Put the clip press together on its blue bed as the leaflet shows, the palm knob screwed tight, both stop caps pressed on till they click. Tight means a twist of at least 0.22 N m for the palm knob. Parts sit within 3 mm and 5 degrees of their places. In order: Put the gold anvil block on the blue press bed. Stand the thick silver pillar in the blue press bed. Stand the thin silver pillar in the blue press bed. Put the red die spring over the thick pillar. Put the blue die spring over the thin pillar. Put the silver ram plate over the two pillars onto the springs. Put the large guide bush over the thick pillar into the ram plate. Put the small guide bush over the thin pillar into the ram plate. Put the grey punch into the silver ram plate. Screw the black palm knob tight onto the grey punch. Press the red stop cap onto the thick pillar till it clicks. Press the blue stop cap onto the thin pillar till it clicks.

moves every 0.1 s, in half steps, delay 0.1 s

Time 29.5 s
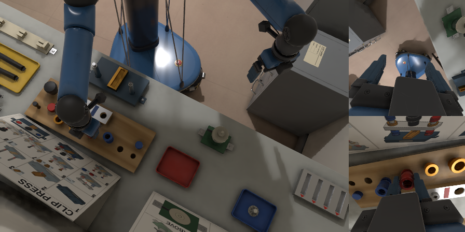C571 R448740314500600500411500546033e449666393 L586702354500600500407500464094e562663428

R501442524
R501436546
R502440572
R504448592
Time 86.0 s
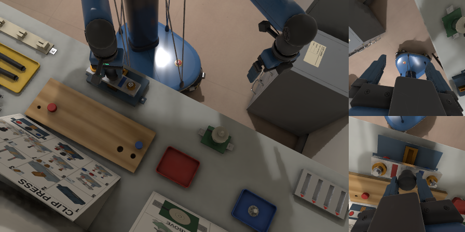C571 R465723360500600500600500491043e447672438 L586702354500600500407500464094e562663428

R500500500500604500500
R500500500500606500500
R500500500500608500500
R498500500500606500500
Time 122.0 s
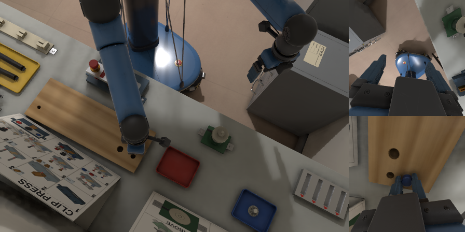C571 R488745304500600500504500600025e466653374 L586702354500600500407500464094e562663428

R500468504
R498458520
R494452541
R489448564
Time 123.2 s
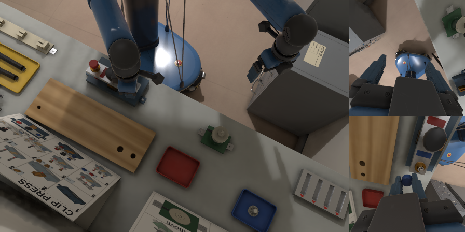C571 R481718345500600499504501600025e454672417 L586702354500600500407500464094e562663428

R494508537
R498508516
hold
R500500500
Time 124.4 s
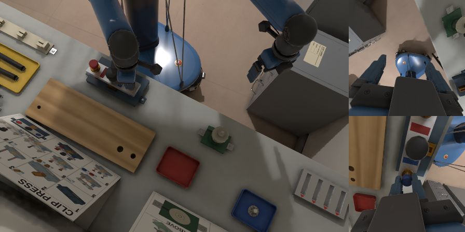C571 R480722352500600500504500600025e450673426 L586702354500600500407500464094e562663428

R500512502
R500512500
hold
R498512500
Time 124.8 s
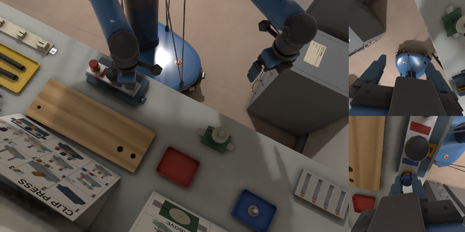C571 R480724352500600499504501600025e450673426 L586702354500600500407500464094e562663428

hold
hold
R500504500
R500498500
R500496500
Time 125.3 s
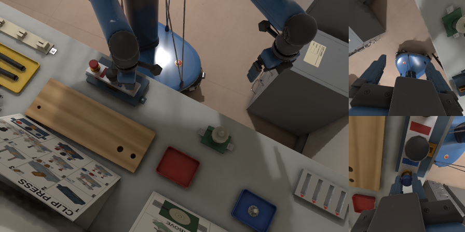C571 R480724352500600500504500600025e450673426 L586703354500600500407500464094e562663428

hold
hold
hold
R500500500
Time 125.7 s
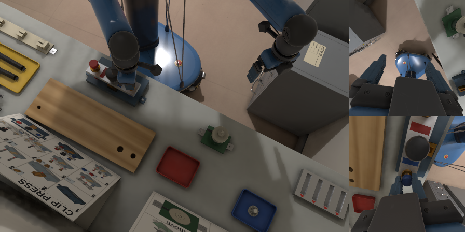C571 R480724352500600500504500600025e450673426 L586702354500600500407500464094e562663428

R500502500500500500517
hold
hold
hold
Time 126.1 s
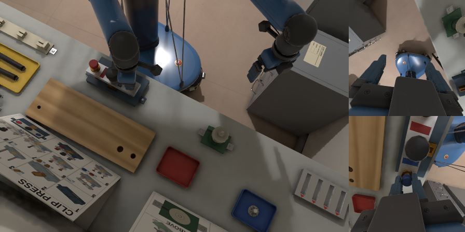C571 R480724352500600500504500600027e450673426 L586702354500600500407500464094e562663428

hold
hold
R498498500
R498482500
R500462502
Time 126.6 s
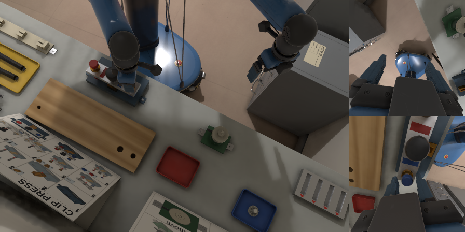C571 R480724352500600500504500600042e450673426 L586702354500600500407500464094e562663428

R505454508
R510456517
R518460534
R528464553500500500540
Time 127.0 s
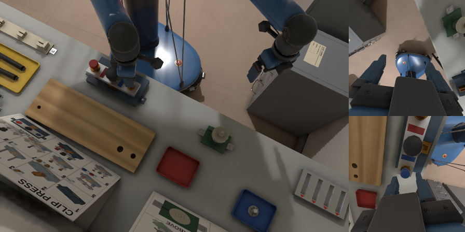C571 R482713355500600499504501600042e450673427 L586702354500600500407500464094e562663428

R536472569500500500540
R538482574502500500540
R533490565502500500540
R523496548502500500537
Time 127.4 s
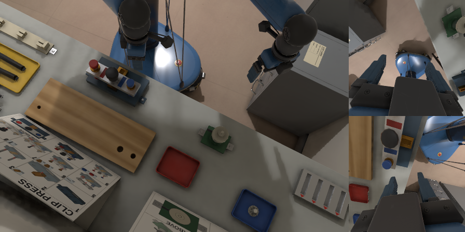C571 R489708368500600499504501600057e447673432 L586702354500600500407500464094e562663428

R513500525
hold
R500500500
hold
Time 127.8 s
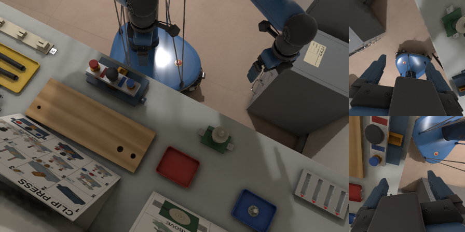C571 R492708374500600500504500600094e445673434 L586702354500600500407500464094e562663428

hold
hold
hold
hold
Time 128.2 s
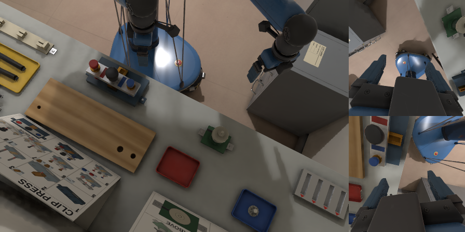C571 R492708374500600500504500600094e445673434 L586702354500600500407500464094e562663428

hold
hold
hold
hold
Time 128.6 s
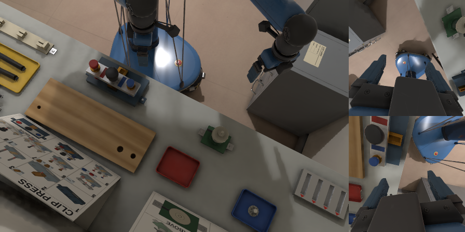C571 R492708374500600500504500600094e445673434 L586702354500600500407500464094e562663428

done
